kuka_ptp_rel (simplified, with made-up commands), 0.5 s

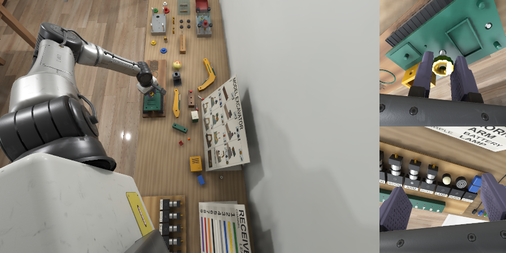R joints -57 2 0 142 0 -86 1, 60 -240 210, -2 -1 -100, 2 -100 1, 94. L joints -8 74 -42 83 75 -40 112, 252 603 123, 0 0 -100, -95 -30 0, 27. Torso joints 615. Base. Head 61 69. Camera 187 49 938, 18 31 -93, 87 -49 0

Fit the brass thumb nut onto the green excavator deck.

L: PTP_REL {A1 0.60, A2 -1.63, A3 -0.12, A4 -1.85, A5 -0.34, A6 -0.12, A7 -1.08}
L: GRIP(15.8)
